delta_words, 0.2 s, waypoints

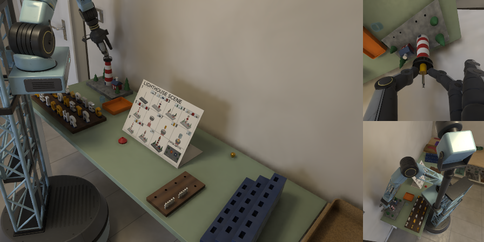R -427 718 1863, 33 94 11, -25 -3 97, 21, tips 0 -24 175, 30 106 172, 0 21 178, -30 99 175. Base. Camera 951, 4 54 84, 100 -8 0

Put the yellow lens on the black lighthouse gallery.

R left 3 up 9 near 3 open 6t500496502i500500500m500501500r500500500 B500500500
